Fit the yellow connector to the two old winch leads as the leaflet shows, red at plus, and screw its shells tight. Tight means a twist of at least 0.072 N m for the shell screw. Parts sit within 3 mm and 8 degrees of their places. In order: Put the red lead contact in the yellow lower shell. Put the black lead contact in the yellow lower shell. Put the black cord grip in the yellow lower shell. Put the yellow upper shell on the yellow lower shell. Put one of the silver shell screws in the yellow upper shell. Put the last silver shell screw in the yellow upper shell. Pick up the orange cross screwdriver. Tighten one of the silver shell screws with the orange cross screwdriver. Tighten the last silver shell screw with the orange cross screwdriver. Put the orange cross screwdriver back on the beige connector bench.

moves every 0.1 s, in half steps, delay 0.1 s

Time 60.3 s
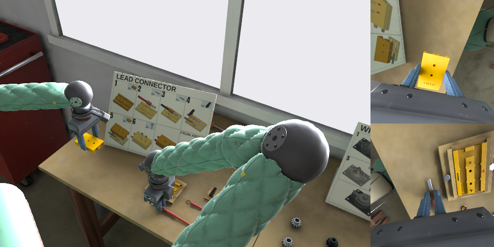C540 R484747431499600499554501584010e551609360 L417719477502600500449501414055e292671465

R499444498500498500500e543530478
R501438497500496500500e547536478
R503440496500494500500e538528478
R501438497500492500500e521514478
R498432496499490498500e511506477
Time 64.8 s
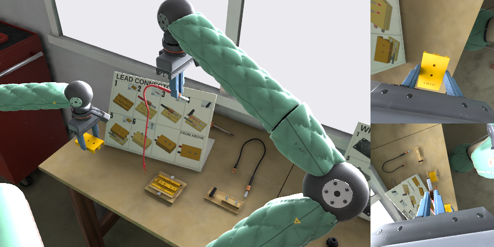C540 R495637441501600501443501418010e573629354 L417719477502600500449501414055e292671465

R496496496
hold
hold
R496496497500498500500
hold
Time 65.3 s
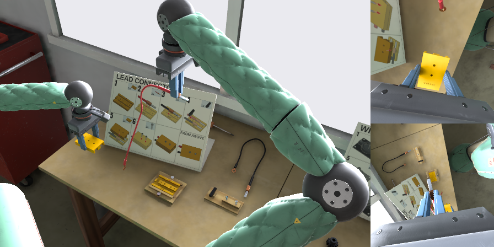C540 R495637440501600501443501418010e573629354 L417719477502600500449501414055e292671465

hold
R497498499
hold
hold
hold
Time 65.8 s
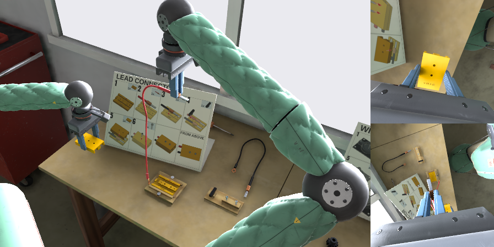C540 R495637441501600501443501418010e573629354 L417719477502600500449501414055e292671465

hold
hold
hold
hold
hold
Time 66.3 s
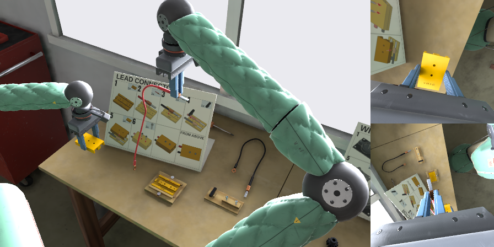C540 R495637441501600501443501418010e573629354 L417719477502600500449501414055e292671465

hold
hold
hold
hold
hold
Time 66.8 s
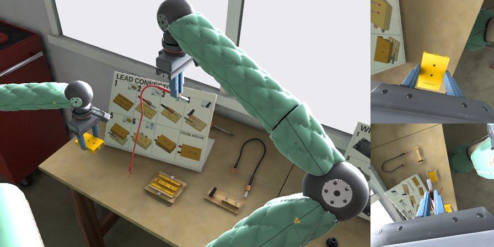C540 R495637441501600501443501418010e573629354 L417719477502600500449501414055e292671465

hold
hold
hold
hold
hold
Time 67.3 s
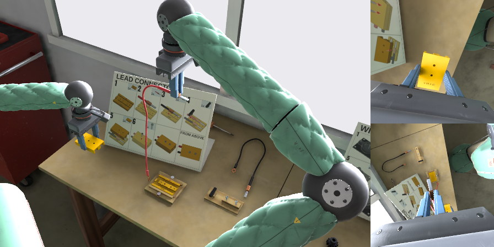C540 R495637441501600501443501418010e573629354 L417719477502600500449501414055e292671465

hold
hold
hold
hold
hold
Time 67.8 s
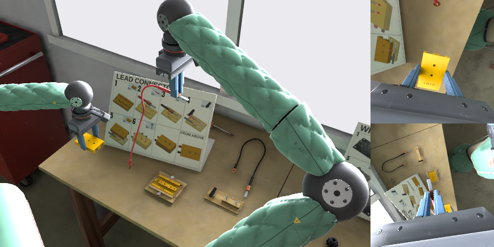C540 R495637441501600501443501418010e573629354 L417719477502600500449501414055e292671465

hold
hold
hold
hold
hold
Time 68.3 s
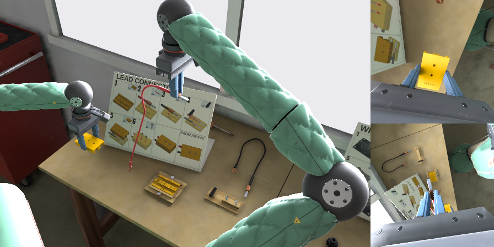C540 R495637441501600501443501418010e573629354 L417719477502600500449501414055e292671465

hold
hold
hold
hold
hold
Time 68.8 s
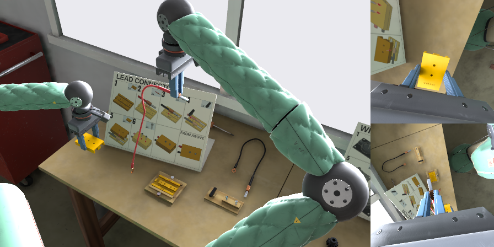C540 R495637441501600501443501418010e573629354 L417719477502600500449501414055e292671465

hold
hold
hold
hold
hold
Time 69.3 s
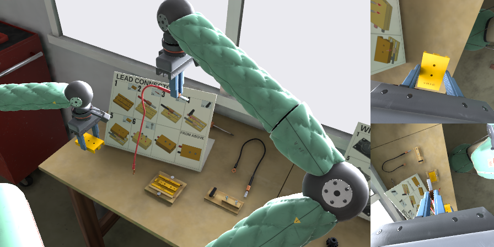C540 R495637441501600501443501418010e573629354 L417719477502600500449501414055e292671465

hold
hold
hold
hold
hold
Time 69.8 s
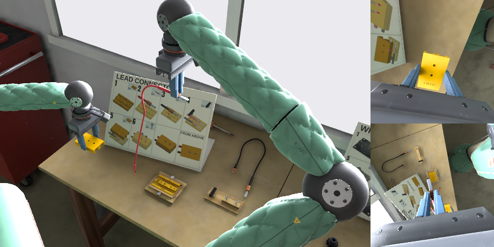C540 R495637441501600501443501418010e573629354 L417719477502600500449501414055e292671465

hold
hold
hold
hold
hold
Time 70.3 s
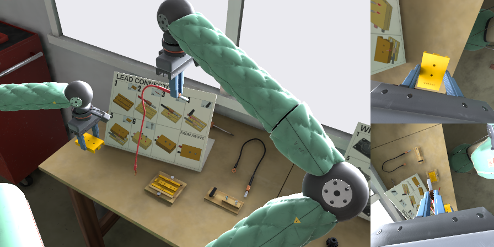C540 R495637441501600501443501418010e573629354 L417719477502600500449501414055e292671465

hold
hold
hold
hold
hold
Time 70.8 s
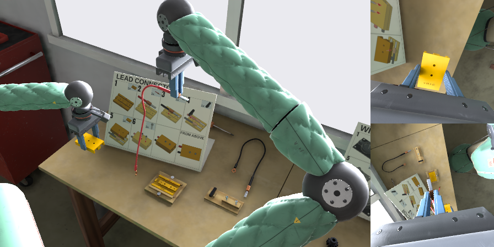C540 R495637441501600501443501418010e573629354 L417719477502600500449501414055e292671465

hold
hold
R497502499
R496508502501502502500
R496520502
R496530502
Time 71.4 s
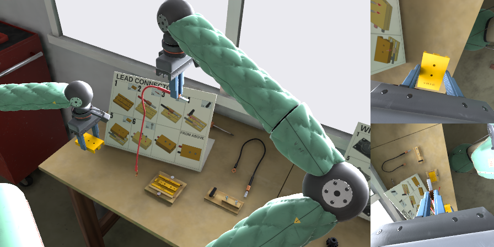C540 R495638441500600501443501418010e573629354 L417719477502600500449501414055e292671465

R495542503502498499500
R492552506
R491564504e514528520
R490572503e515532521
R490576507500498500500e515530521
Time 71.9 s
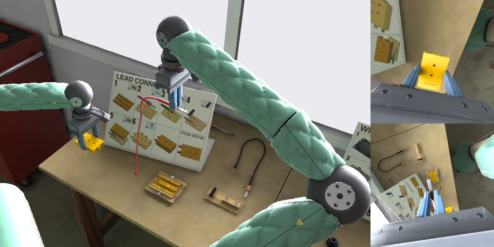C540 R494649442501600502443502418010e576633355 L417719477502600500449501414055e292671465

R489576510e512526523
R491576509501498502500
R492576506501498502500
R494576505
R495576507500498500500e510530524
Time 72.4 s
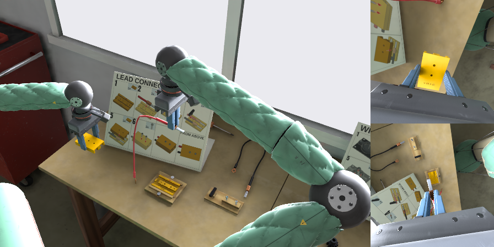C540 R492672445500600501445501417010e580640357 L417719477502600500449501414055e292671465

R493576508e510530529
R491578509500498500500e506528530
R488574508e505524527
R490576507500498500500e503526528
R489576510e503526532
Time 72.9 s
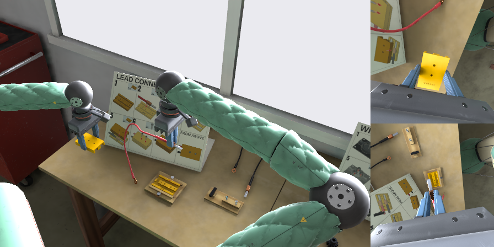C540 R491692447500600501446501416010e582646361 L417719477501600500449501414055e292671465

R489576510500498500500e502524535
R490574512e501524533
R494574510e502526530
R493570508500498500500e501526529
R492560506e499522530
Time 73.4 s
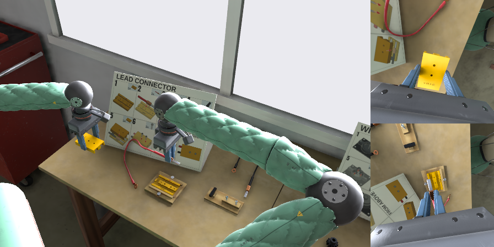C540 R489713450500600501447501415010e583652367 L417719477502600500449501414055e292671465

R491548504
R491534504
R494526501
R496518500503498501500
R496514497
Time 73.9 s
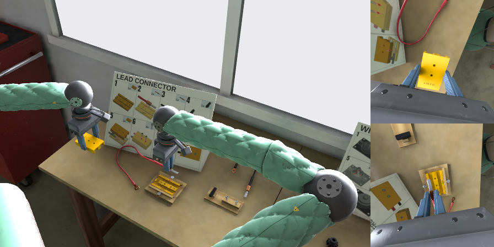C540 R488726452500600501447501415010e583655371 L417719477502600500449501414055e292671465

R496514497e492494511
R496516497e488486511
R496518497e488486511
R496520497
R497520499
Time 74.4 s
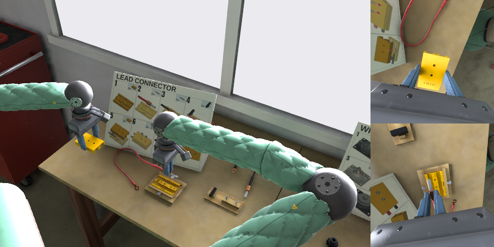C540 R487731452500600502448501415010e582653371 L417719477502600500449501414055e292671465

R500522500
R498522501
R497520499
R496518497
R497514499
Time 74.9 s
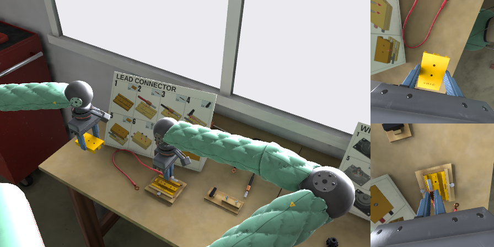C540 R487736452500600502448501414010e582654373 L417719477502600500449501414055e292671465

R497508499
hold
R499498498
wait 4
R499498498
hold
R499500498500502500500
